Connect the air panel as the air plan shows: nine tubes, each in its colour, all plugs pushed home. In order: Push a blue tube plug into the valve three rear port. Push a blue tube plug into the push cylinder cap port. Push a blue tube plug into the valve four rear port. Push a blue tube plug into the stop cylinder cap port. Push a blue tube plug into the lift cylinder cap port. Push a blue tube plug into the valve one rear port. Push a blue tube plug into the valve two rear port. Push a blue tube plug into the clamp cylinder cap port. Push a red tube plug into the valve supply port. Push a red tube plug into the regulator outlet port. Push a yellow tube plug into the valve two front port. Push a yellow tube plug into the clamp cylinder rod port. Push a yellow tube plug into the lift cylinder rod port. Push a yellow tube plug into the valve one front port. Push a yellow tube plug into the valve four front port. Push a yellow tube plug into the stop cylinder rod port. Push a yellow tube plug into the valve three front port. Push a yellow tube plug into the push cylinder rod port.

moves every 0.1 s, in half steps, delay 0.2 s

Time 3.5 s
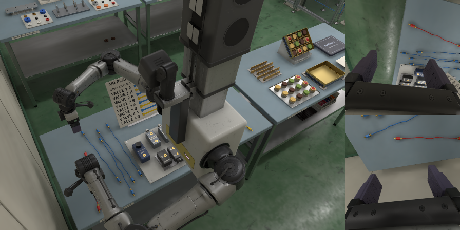C549 R395779469500600500553500415094e436739539 L434783387500600500447500585094e485745323

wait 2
R503500495498500499500
R507500488493502496500
R511500480486504495500
R514500474481508493500
R518498468477510490500
R523496461472512487500
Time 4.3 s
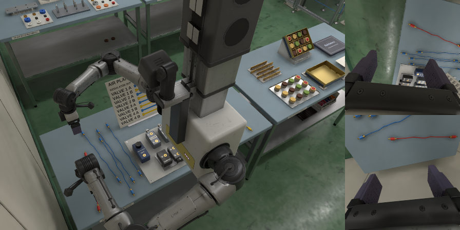C549 R396779465503600493551492414094e436739539 L434783387500600500447500585094e485745323

R525490454467514484500
R528484449463518479500
R529476445460520475500e507506504
R530466440457524472500e510508508
R528458441454530467500e513504511
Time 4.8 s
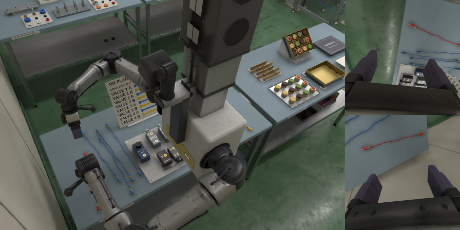C549 R403776453515591462534459415094e438739541 L434783387500600500447500585094e485745323

R522446442453534463500e510500508
R516436444452536459500e510500508
R507428448450540453500e513502509
R494422456451544447500e513498511
R482418465451548441500e513496511
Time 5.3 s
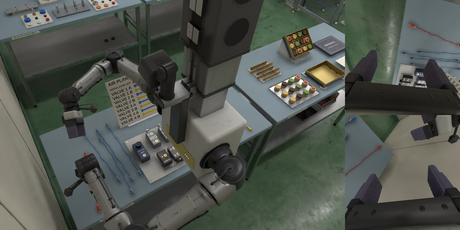C549 R410762437523558422489422438094e440740543 L434783387500600500447500585094e485745323

R469418477454550436500e513498511
R456422489455550431500e513498511
R440430501456552427500e513498509
R429444513459556424500e513496509
R424462524462556419500e513496511
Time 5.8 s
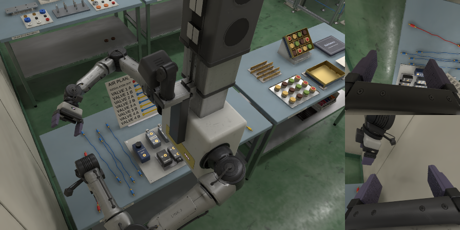C549 R402740430500510400425434493094e444739546 L434783387500600500447500585094e485745323

R421480538463556417500e513496511
R423500545467556416500e513496511
R429522552471556415500e511492510
R439544558475558414500e511492510
R454556560478556417500
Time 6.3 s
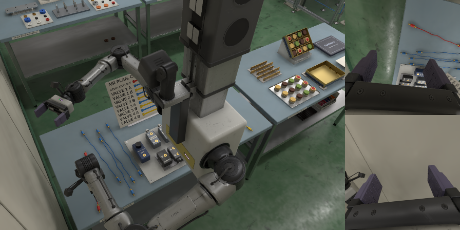C549 R381734439450498413414509550094e447737548 L434783387500600500447500585094e485745323

R473568561482554418500
R491576560487552419500
R509580556492548422500e506488507
R525580553497546426500e503482505
R538576550500544430500e501484502
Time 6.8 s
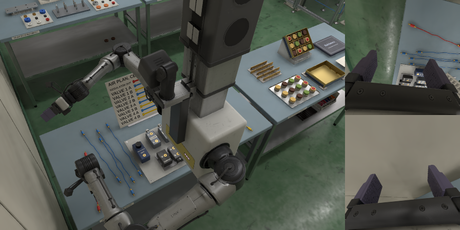C549 R373751456425538445480566572094e450735550 L434783387500600500447500585094e485745323

R550568547503542433500e501486502
R559560542508536436500e501490504
R564550539509532440500e501486504
R567540536512530445500e499486502
R566530532514526451500e499488502
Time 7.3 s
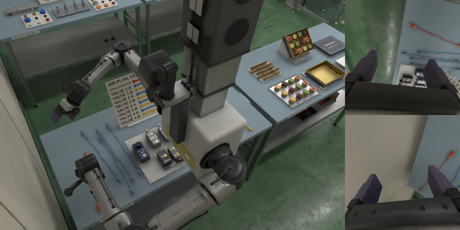C549 R385770469448581472549554568094e451732552 L434783387500600500447500585094e485745323

R564522529513522457500e498492499
R559516526514518461500e499488502
R551510522514514465500e496490499
R544504519511512472500e498492499
R537502515509508479500
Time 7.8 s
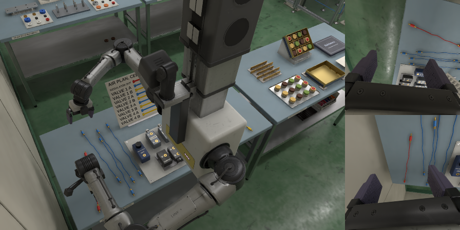C549 R403777477483598492579519558094e451730552 L434783387500600500447500585094e485745323

R530502513507506481500
R520500507507504486500
R509500504504502493500
R502500501
hold
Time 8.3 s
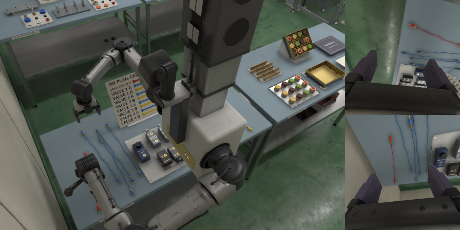C549 R411777480500600500585500553094e451729552 L434783387500600500447500585094e485745323

hold
R500500500
hold
Re502512499
hold
Re501522498
Re504530499
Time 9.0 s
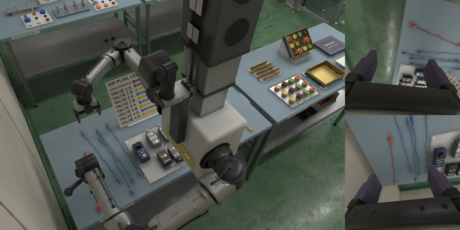C549 R411777480500600500585500553094e451729552 L434783387500600500447500585094e485745323

Re503530497
Re503530497
Re503534495
Re505540495
Re506548492
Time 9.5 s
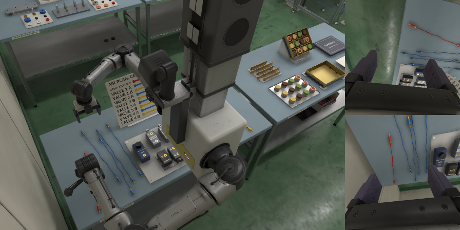C549 R411777481500600500585500553094e452737551 L434783387500600500447500585094e485745323

Re505552486
Re504556484
Re505560480
Re506564476
Re503558472
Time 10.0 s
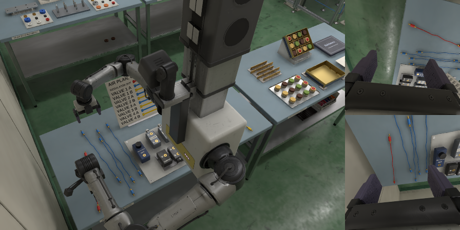C549 R411777481500600500585500553094e453750548 L434783387500600500447500585094e485745323

R499502498500500500460e500546475 L502502499500500500460
R493506475500496500460e480498489 L511506493500508500460
R488514447500490500460e453448496 L520510482500518500460
R484518432500488500460e440446485 L525514477500522500500
R483522428500488500460e441490458 L529518476500524500460
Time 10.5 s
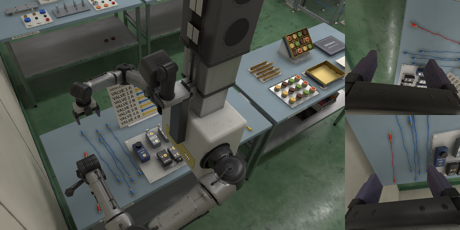C549 R410778477500600500583500555087e452761542 L436783386500600500451500587094e486745322

R483522420500486500464e445522440 L530518473500526500460
R482524410498484501500e444528428 L534518470500528500463
R480526402498482501500e441518425 L534520470500530500500
R483528399500482500500e442510420 L534522470499532498500
R483526399500482500500e445502419 L533522468499532498500
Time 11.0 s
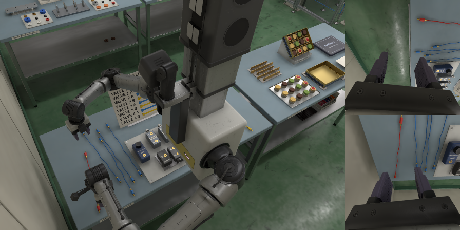C549 R406785454500600500575500566043e436759530 L444788378499600500474500597052e492747314

R485526398498482501500e450496420 L531522469500532500500
R486526400499484502500e459506416 L530522471500532500500
R488528400498484501500e469522407 L528522472500532500500
R490528399498482501500 L528522472500532500500
R492526399500482500500 L526522472500532500500
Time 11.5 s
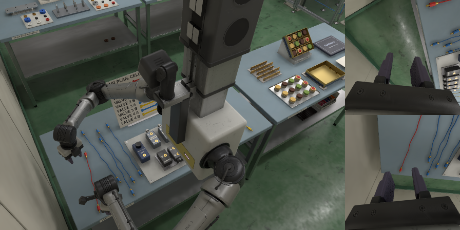C549 R401792426500600500563500578038e422761507 L453794370500600500505500600037e501748306

R492526401500482500500 L524520473500532500500
R493526405498484501500 L522518473500530500500
R496524414498486501500 L519518476500526500500
R497520426499488502500 L514516482500522500500
R498516445501490502500 L511512487499518498500
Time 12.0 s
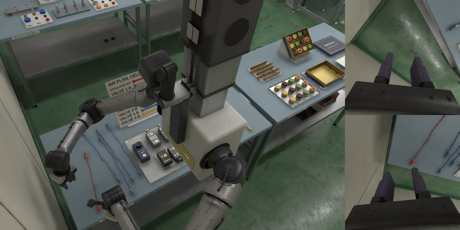C549 R399799399500600500549500587038e417766480 L459800363500600500534500594037e509749299

R499508471 L506506492
L501500498500502500500
hold
L498500501
B499500498
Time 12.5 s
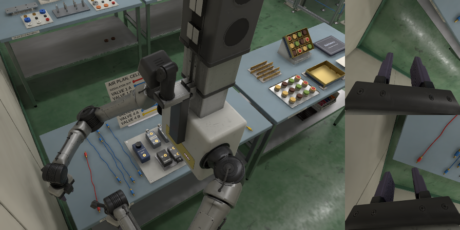C549 R399802390499600500544500590038e417767468 L461802360500600500544500590037e513749297

B493500490
B484500477
B474500462
B465499450
B459497440
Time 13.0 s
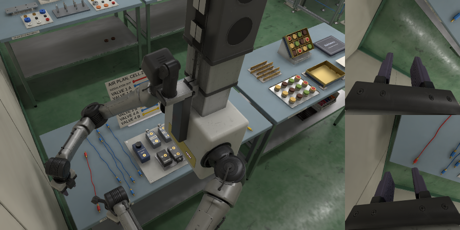C549 R401802398499600500548500588038e421767474 L462802366500600500548500588037e511749300

B454495433
B451492429
B452489429
B454488432
B460487439
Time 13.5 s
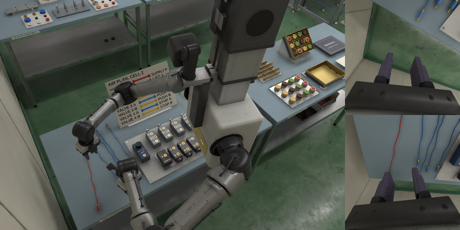C549 R419802447500600500568500573038e455767513 L470802401500600500568500573037e501749322

B467487447
B475489458
B483491472
B492495487
hold
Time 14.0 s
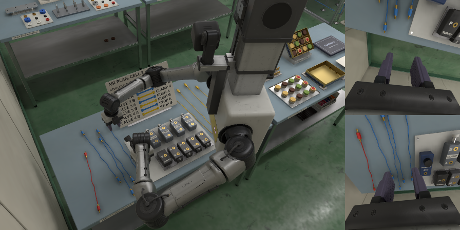C549 R440802487500600500582500558038e491767546 L480802432500600500582500558037e495749350

hold
L492520510490500492500 B499500500
L488542526477500485500
L486554533474502482500
L482560527473502482500
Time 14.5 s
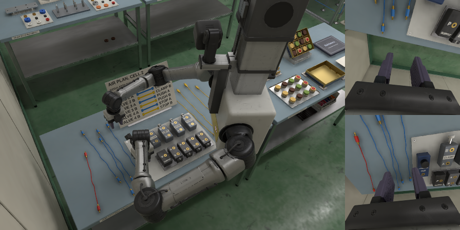C549 R441802489500600500582500557038e496767549 L480805435504600494582500557037e494750356

L483568523473500482500
L488574524473500482500
L489580522475500484500
L490582517477500485500
L492576510482500488500
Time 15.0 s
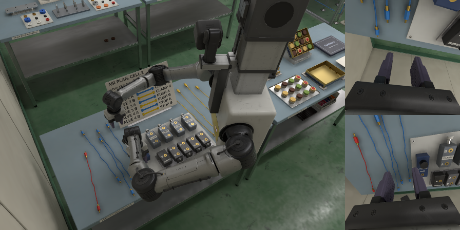C549 R441802490500600501582500557038e496767549 L476824442521593469583500556037e489757379

L495566505488502493500
L499552502491502496500
L500540500493500498500e508514531
L500522500498500499500
hold
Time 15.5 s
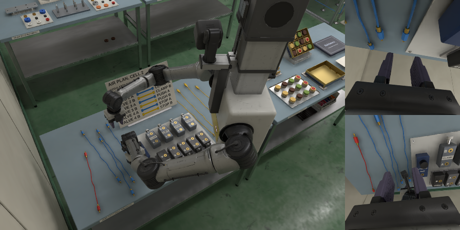C549 R442802490500600501582500557038e496767549 L475843445530585456583500556037e493768399

hold
hold
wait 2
L498500501
hold
hold
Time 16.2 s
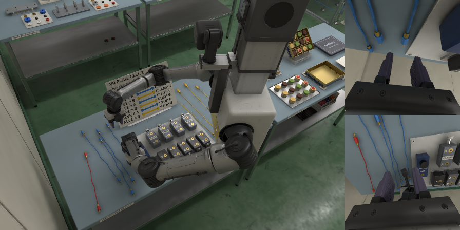C549 R441802490500600501582500557038e496767549 L475844444529585456583500556037e493768399

hold
L496512499
L491526498
L491532498
L493530498
L497524497
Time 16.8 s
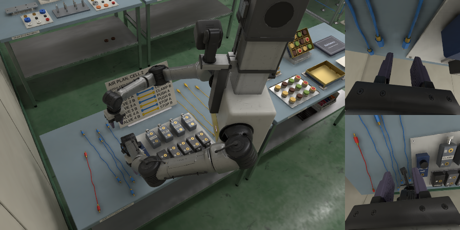C549 R441802490500600501582500557038e496767549 L474846444530585456583500556037e494769401

L498518499
hold
hold
L500500500
L500500500500500500481
